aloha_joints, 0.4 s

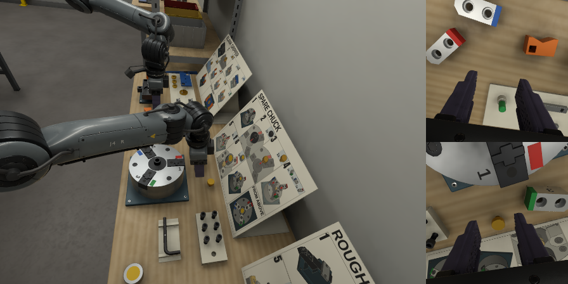R joints 18 -8 -32 63 4 -75 33, 503 0 100, 14 1 -99, 7 100 2, 44. L joints 11 42 -30 97 -83 -48 114, 354 297 131, 0 0 -100, -4 100 0, 50. Torso joints 699. Base. Camera 404 -433 663, 20 68 -70, 98 -13 15
[0.193, 0.729, -0.530, 1.685, -1.451, -0.840, 1.994, 0.54, 0.318, -0.139, -0.556, 1.101, 0.078, -1.317, 0.571, 0.47, 0.699, 0.000, 0.000, 0.000]

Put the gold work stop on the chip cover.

[0.193, 0.729, -0.529, 1.685, -1.452, -0.839, 1.994, 0.54, 0.452, -0.168, -0.533, 0.802, 0.008, -1.099, 0.505, 0.47, 0.699, 0.000, 0.000, 0.000]
